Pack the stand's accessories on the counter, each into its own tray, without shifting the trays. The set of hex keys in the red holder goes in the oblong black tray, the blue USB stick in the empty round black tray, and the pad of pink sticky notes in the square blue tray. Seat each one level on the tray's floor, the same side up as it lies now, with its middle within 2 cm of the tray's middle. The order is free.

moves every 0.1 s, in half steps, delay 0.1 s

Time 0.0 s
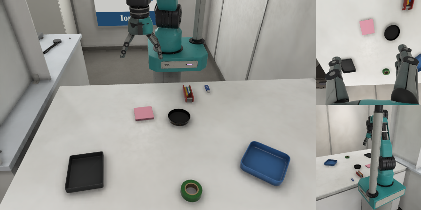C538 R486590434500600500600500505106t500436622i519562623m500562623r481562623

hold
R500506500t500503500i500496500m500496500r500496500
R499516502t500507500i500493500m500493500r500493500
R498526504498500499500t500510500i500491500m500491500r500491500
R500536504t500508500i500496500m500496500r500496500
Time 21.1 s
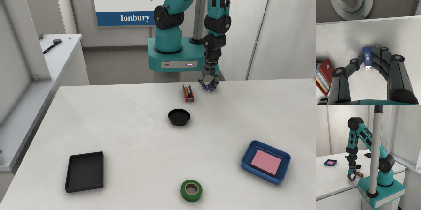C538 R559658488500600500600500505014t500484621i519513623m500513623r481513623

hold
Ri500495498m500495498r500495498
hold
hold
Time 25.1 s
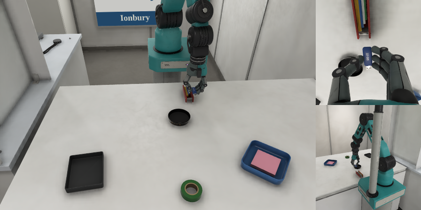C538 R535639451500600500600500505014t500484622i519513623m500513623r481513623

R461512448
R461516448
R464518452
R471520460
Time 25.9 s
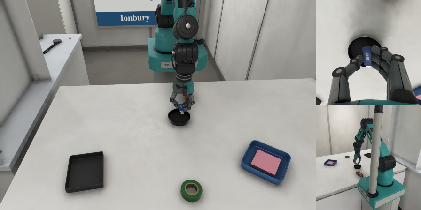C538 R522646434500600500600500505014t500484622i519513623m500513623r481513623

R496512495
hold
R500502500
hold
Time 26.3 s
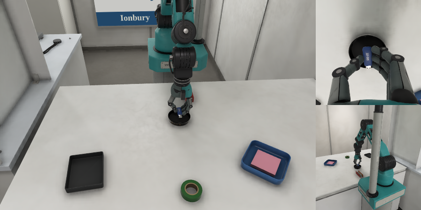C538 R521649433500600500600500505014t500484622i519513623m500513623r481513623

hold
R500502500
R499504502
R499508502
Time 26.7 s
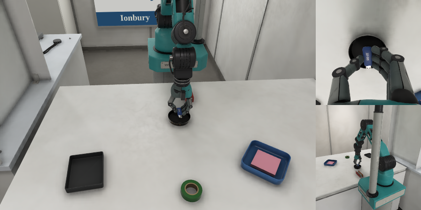C538 R521650433500600500600500505014t500484622i519513623m500513623r481513623

R501512503
R501516503
R499516502
R497516501
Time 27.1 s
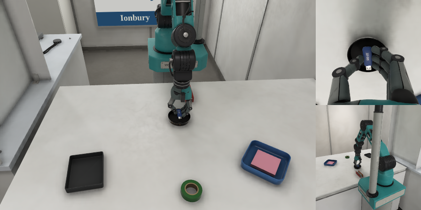C538 R521653434500600500600500505014t500484622i519513623m500513623r481513623

R500516500
R500514500
R501508498
hold
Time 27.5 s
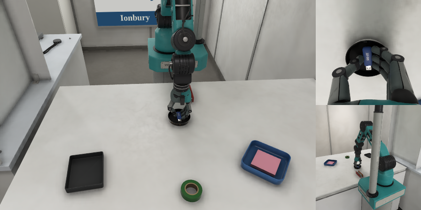C538 R521656434500600500600500505014t500484622i519513623m500513623r481513623

hold
R500500500
hold
Rt500507497i500497499m500497499r500496498
Rt500502500i500499500m500499500r500499500
Rt500499500i500501500m500501500r500501500
hold
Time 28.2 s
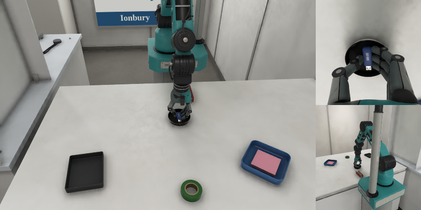C538 R521656433500600500600500505015t500483622i519513623m500513623r481513623

Rt500499500i500501500m500501500r500501500
Ri500501500m500501500r500501500
Rt500497500i500503500m500503500r500503500
Rt500495500i500504500m500504500r500504500
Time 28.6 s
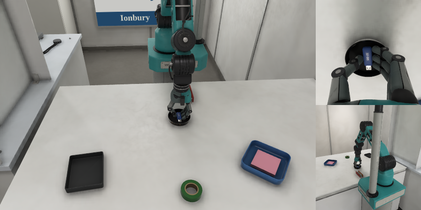C538 R521656433500600500600500505017t500482622i519514623m500514623r481514624

Rt500497500i500504500m500504500r500505500
Ri500503500m500503500
hold
hold
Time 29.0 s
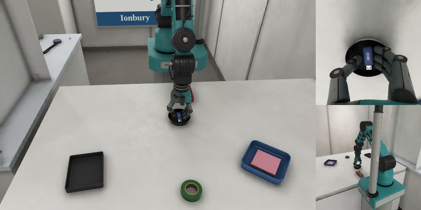C538 R521656433500600500600500505025t500479622i519519623m500519623r481519624

hold
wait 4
R500496500
R501492503
R502484501
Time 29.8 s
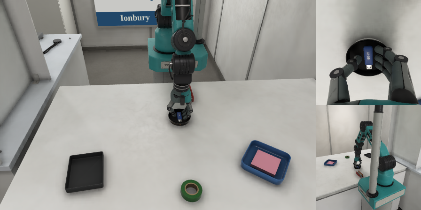C538 R521655434500600500600500505025t500479622i519519623m500519623r481520624

R500478500
R500476500
R499478502
R500482500
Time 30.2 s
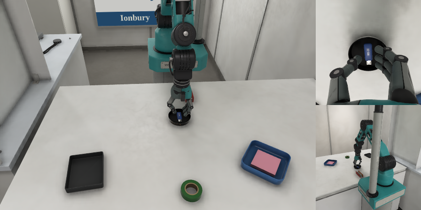C538 R521650434500600500600500505025t500479622i519519623m500519623r481520624

R498488499
R498494499
hold
hold
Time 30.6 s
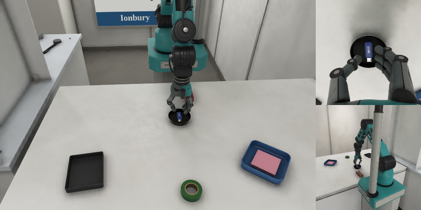C538 R521648434500600500600500505025t500479622i519519623m500519623r481520624

R502494501t500497500i500503500m500503500r500502500
R503486504t500494500i500506500m500506500r500506500
R504480509503500499500t500491500i500509500m500509500r500509500
R507478513504500500500t500491500i500509500m500509500r500509500
R510476521509500500500
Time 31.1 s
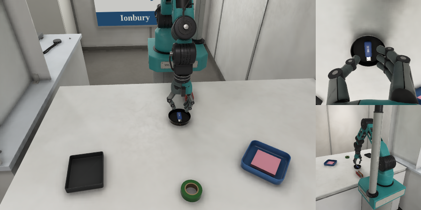C538 R522645435500600501600500505038t500473622i519526623m500526623r481526624

R511476526513500500500
R514476534520500501500
R517474541524500501500
R519476546526500502500
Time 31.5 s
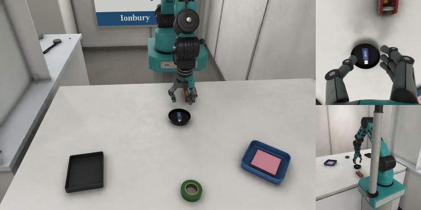C538 R524640442499599513600500505047t500469622i519530623m500530623r481530624

R520480549529500501500
R522488550531500500500
R520496549530500502500
R518504548530500502500
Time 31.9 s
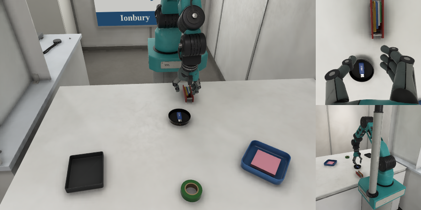C538 R529636453498594534600500505047t500468622i519530623m500530623r481530624

R518510548529500501500
R518518548524500501500
R516526547516500499500
R509538539509500500500
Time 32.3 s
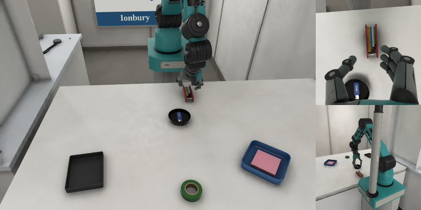C538 R532638463497587550600500505047t500468622i519530623m500530623r481530624

R508546529
R505546516
R503540508
R503534504
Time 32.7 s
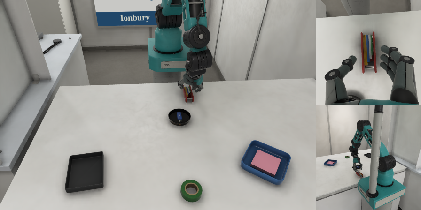C538 R534647469497585553600500505047t500468622i519530623m500530623r481530624

R502528501
R500522500
R499516502
R499510502
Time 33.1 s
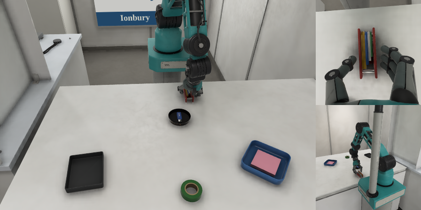C538 R534653470497585553600500505047t500468622i519530623m500530623r481530624

hold
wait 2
Rt500504500i500496500m500496500r500496500
Rt500507500i500493500m500493500r500492500
Rt500510500i500490500m500490500r500489500
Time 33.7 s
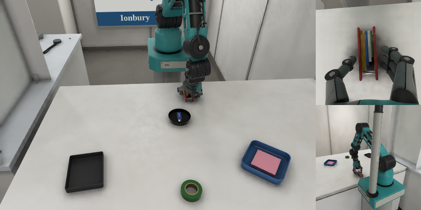C538 R534655470497585553600500505044t500470622i519529623m500529623r481529624

Rt500503499i500498499m500498499r500498499
Rt500511497i500494499m500494499r500494498
Rt500519493i500491497m500491497r500491497
Rt500525490i500488496m500487496r500486496
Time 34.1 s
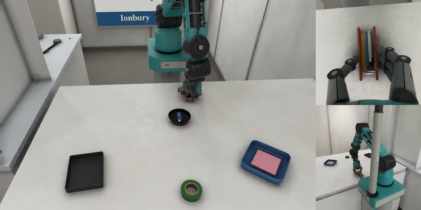C538 R534655470497585553600500505032t500476621i519522623m500523623r481523623

Rt500523491i500489497m500487496
Rt500523491m500485496r500485496
hold
hold
R501496498
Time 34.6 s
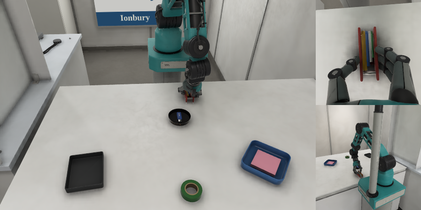C538 R534654470497585553600500505030t500478621i519520622m500523623r481522623

R499492497
R498486499
R499482502
R499478502
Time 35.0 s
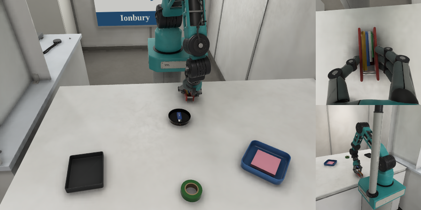C538 R534652470497585553600500505030t500478621i519520622m500523623r481522623

R500474500
R500474500
R500474500
R500478500
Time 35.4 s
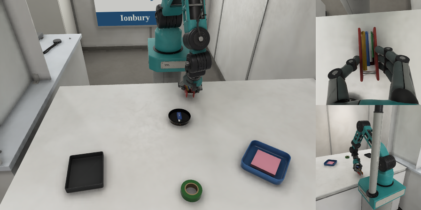C538 R534646470497585553600500505030t500478621i519520622m500523623r481522623

R501482498
R501486498
R501488498
hold
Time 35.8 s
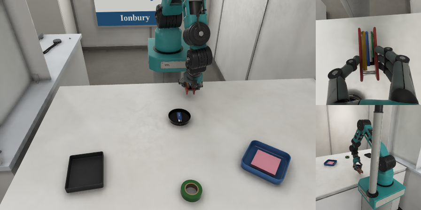C538 R534644470497585553600500505030t500478621i519520622m500523623r481522623

hold
hold
R495494497500502500500
R487486495500504500500
R480482492500508500500
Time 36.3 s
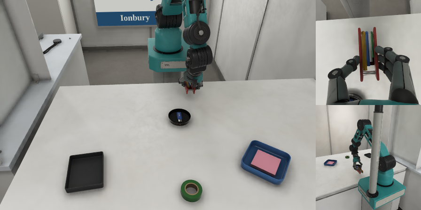C538 R534643469497585553600500505030t500478621i519520622m500523623r481522623

R473482486500514500500
R467484481500520500500
R465484477500526500500
R462486474501530498500
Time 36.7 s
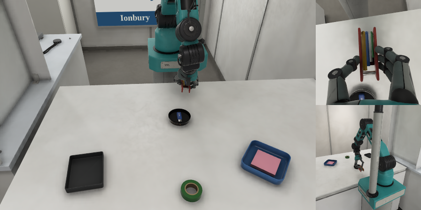C538 R528639466503585553600500495030t500478621i519520622m500523623r481522623

R459486470501532498500
R458488472500534500500
R458490472500536500500
R459490470500536500500
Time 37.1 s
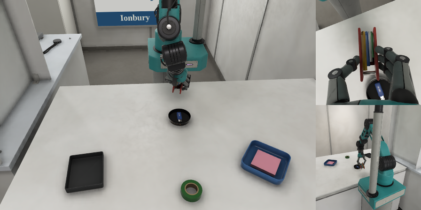C538 R520636460516585551596500471030t500478621i519520622m500523623r481522623

R460492468500534500500t500522492m500484495
R463494472501534498500
R465494473501536498500
R465494473500536500500
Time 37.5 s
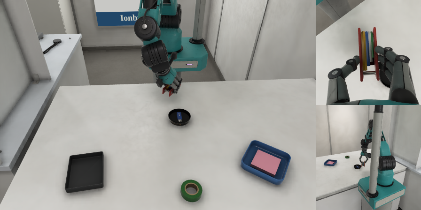C538 R512635454529584545585499447030t500478621i519520622m500523623r481522623

R465496473500534500500
R465498473500534500500
R465496473498536499500
R466494471498536499500
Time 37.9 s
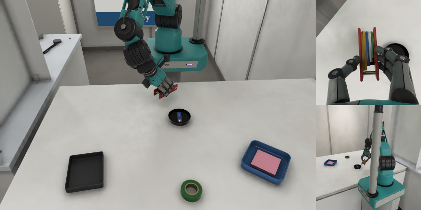C538 R504634447540584536567500426030t500478621i519520622m500523623r481522623

R465496468501534498500
R466498466501534498500
R467498465500536500500
R467496467500536500500
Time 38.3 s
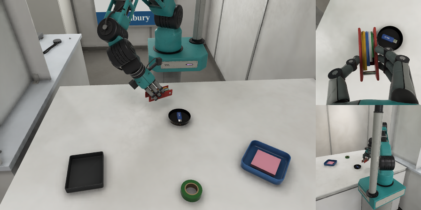C538 R497633440549584524545499411030t500478621i519520622m500523623r481522623

R466498469498534499500
R467498467498534499500
R467496467501536498500
R466498469501536498500
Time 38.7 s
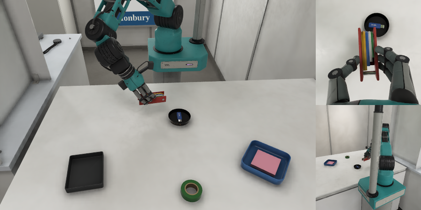C538 R490633432553584510520499402030t500478621i519520622m500523623r481522623

R466500469500534500500
R469500468500534500500
R470500466498536499500
R469500468498536499500
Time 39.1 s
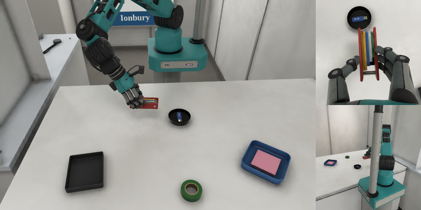C538 R482632424554584494490499401030t500478621i519520622m500523623r481522623

R471502469500534500500
R472502467500534500500
R471500465500536500500
R469500464500536500500
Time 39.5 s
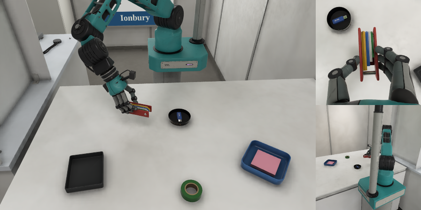C538 R475633416551584479464499407030t500478621i519520622m500523623r481522623

R469504464500534500500
R469504464498534499500
R470504462498536499500
R468504461500536500500
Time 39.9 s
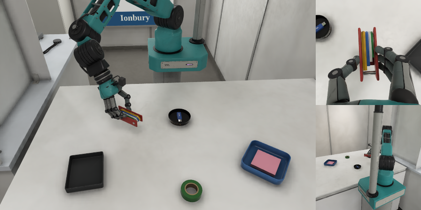C538 R469634409545583468443499418030t500478621i519520622m500523623r481522623

R468506461500534500500
R467508463500534500500
R468506461500536500500
R468504457500536500500
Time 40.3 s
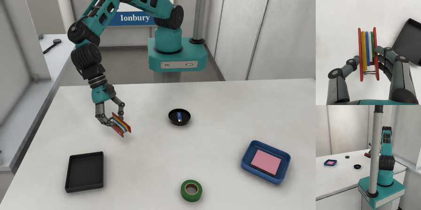C538 R461635399534583457421500438030t500478621i519520622m500523623r481522623

R467506451500534500500
R467512447500534500500
R466514444497536501500
R463516440497534501500m500483494r500486496
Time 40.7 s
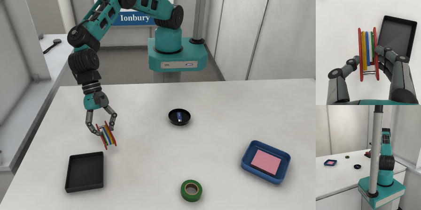C538 R454637390523584450409500458030t500478621i519520622m500523623r481522623

R462514440500530500500
R469516443500522500500
R474516450500516500500
R479516462
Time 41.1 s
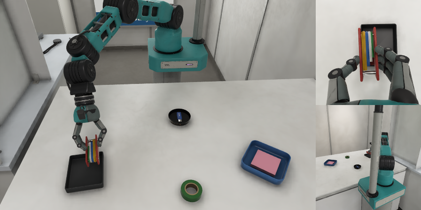C538 R446641375511583446402500480030t500478621i519519622m500523623r481522623

R483514468
R487512477
R490510484
hold
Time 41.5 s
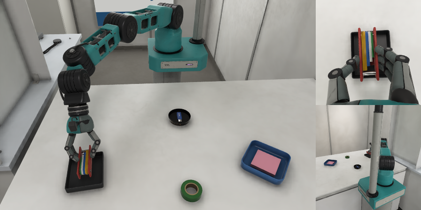C538 R442644370510584446402500482030t500478621i519519622m500523623r481522623

hold
R500498500
hold
hold
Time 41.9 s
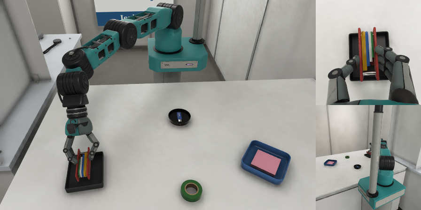C538 R442645369510583446402500482030t500478621i519519622m500523623r481522623

R497502501
R496506503497502501500
R498510504
R501510503
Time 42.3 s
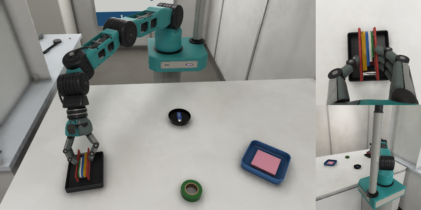C538 R441646369509583445401500483030t500478621i519519622m500523623r481522623

R501516503
R501518503
R498518504
R498518504
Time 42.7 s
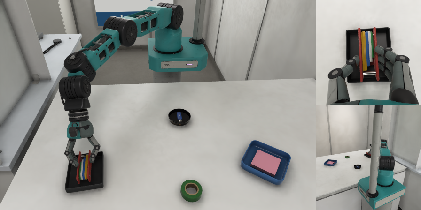C538 R441649370509583445401500483030t500478621i519519622m500523623r481522623

R501516503
R502514501
R501508498
R501506498
